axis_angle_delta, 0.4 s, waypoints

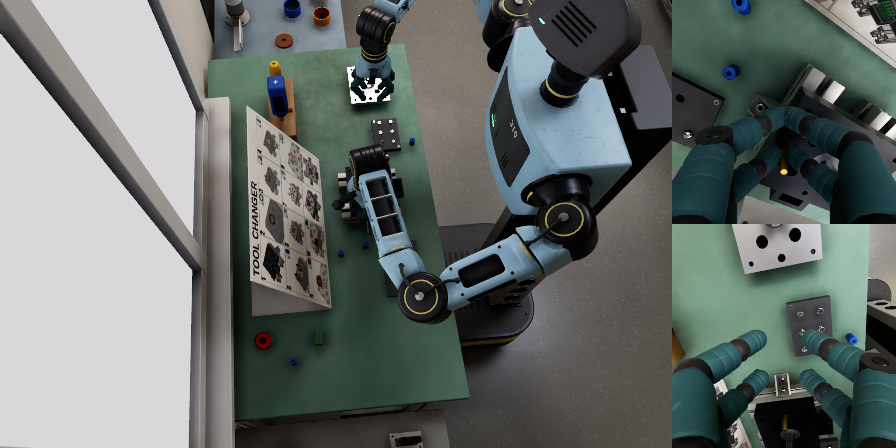R 348 -283 1000, 0 0 -100, -99 16 0, 26, tips 19 -21 131, 19 21 131, -19 21 131, -19 -21 131. L 393 9 929, 0 -2 -100, 51 -86 2, 0, tips 19 5 129, 19 -4 130, -19 -9 130, -19 9 130. Base. Camera 482 577 2106, -1 -41 -91, -100 8 -2

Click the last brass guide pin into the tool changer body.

right position: 0.0 0.0 0.0; gripper: 2.6; thumb: 0.0 0.0 0.0; index: 0.0 0.1 0.0; middle: 0.0 0.0 0.0; ring: 0.0 0.0 0.0
left position: -0.1 0.0 -0.4; rotation: 0.65 -0.70 0.31 0.1; thumb: 0.0 -2.0 -1.3; index: 0.0 3.2 -2.4; middle: 0.0 3.3 -2.3; ring: 0.0 -3.3 -2.3
base: 0.0 0.0 0.0
